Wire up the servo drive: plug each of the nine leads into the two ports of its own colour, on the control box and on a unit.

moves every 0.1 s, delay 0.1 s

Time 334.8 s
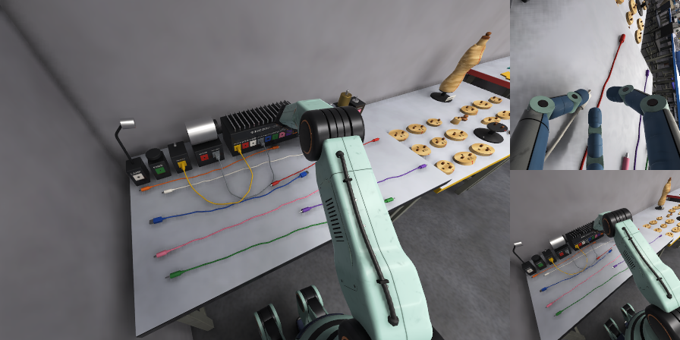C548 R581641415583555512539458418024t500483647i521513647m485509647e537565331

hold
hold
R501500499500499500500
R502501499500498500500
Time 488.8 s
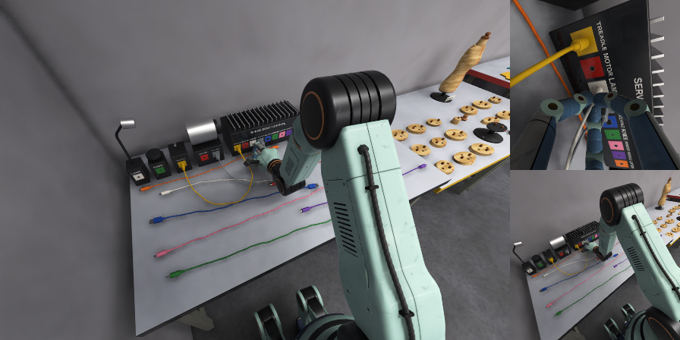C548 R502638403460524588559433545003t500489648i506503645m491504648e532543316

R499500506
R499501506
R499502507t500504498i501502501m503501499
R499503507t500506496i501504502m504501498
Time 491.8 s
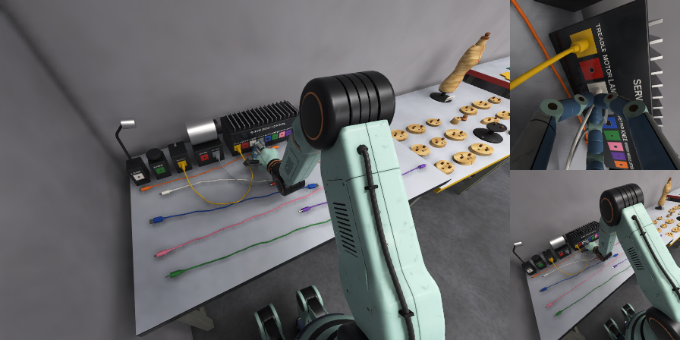C548 R501638403459523588559433545002t500491647i505504646m490506647e532543317

R499503505
R500502504
R500502503t500501500m502496499
R500502502m503494498
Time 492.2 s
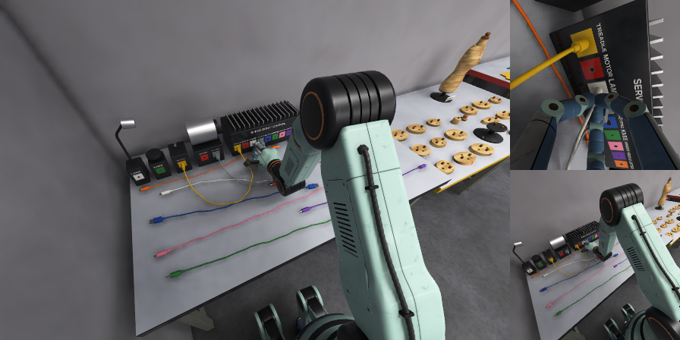C548 R502638403459523588559433545002t500492647i506504646m492507647e532543317

R500502501t500502499m505491497
Rt500504497m507489494
Rt500505496m509487492
Rt500507495m510486490
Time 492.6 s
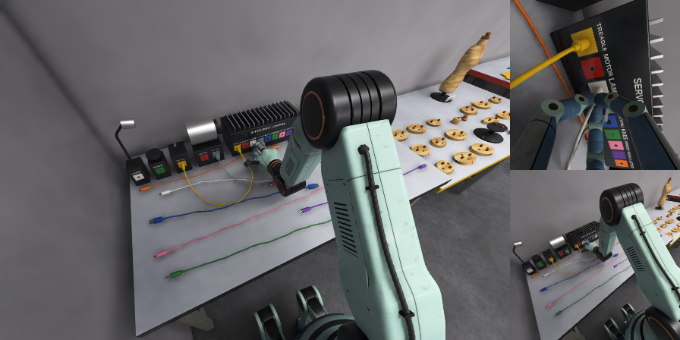C548 R502638402459524588559433545003t500490648i506504647m491506648e532542316

hold
Rt500492500i509506500m496503500
Rt500486499i509505500m493505501
Rt500488498i509505500m491506502
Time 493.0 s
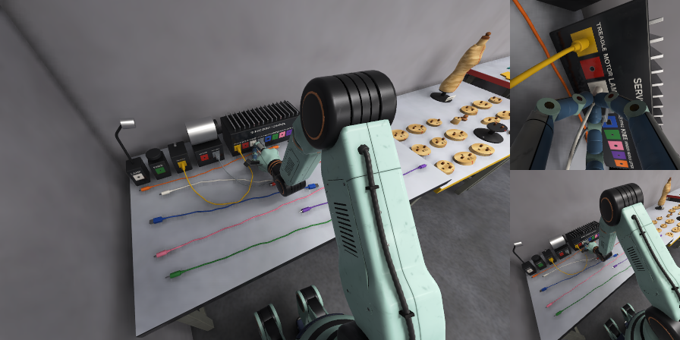C548 R502638402460524588559433545008t500487646i509506647m490505647e532542316

Rt500493500i510505499m494504501
Rt500502501i507504500m499500500
Rt500505501m501499499
hold
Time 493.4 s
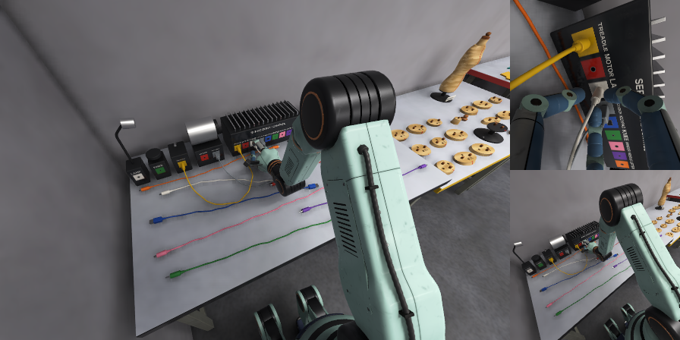C548 R502639402460524588559433545025t500478646i519511646m485508647e532543316

Rt500503500m501500499
hold
hold
R501496498
R502491496499500500500
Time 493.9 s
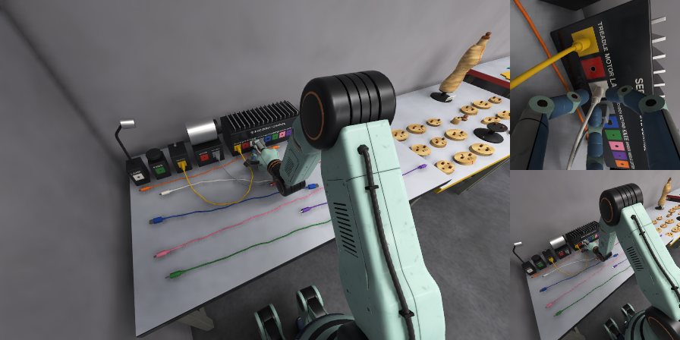C548 R502638402460524588559433545021t500483646i520512647m487507646e532543316

R502486494496502500500
R502482493492504500500
R500481492489504501500
R498483492487503501500
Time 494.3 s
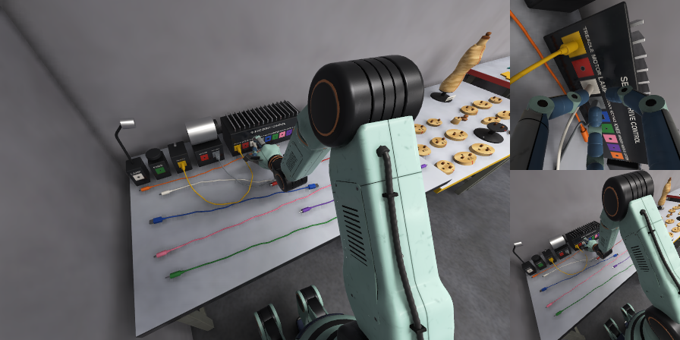C548 R503632399463531587561437548022t500483646i520512647m487508646e533536310

R495488491487497499500
R491491489489490497500i499500500
R485494489490487497500
R479494488490486497500
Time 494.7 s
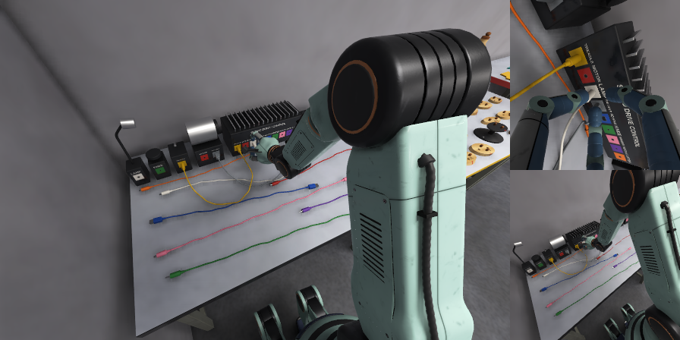C548 R500628395457546578555445563022t500483646i520512647m487508646e536527300

R476494485490486496500
R473494483490486496500
R472495483490486497500
R472497485490486497500
